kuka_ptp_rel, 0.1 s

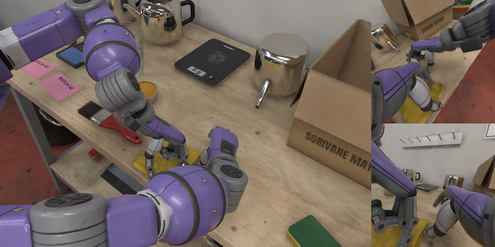R joints 134 12 -134 61 -153 -43 -75, 602 93 937, -25 55 -80, 49 78 38, 40, tips 15 9 124, 15 84 125, 7 44 74, -10 40 66. L joints 134 35 -99 116 71 -76 110, 504 27 946, -11 -33 -94, -93 -31 22, 32, tips 15 -14 125, 15 -80 126, 6 -44 74, -10 -40 66. Torso joints 356. Camera 515 -460 1572, 5 71 -70, 100 -8 -1

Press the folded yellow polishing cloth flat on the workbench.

L: PTP_REL {A1 -0.06, A2 -0.02, A3 -0.03, A4 -0.01, A5 -0.08, A6 0.03, A7 0.03}
L: GRIP(32.3)
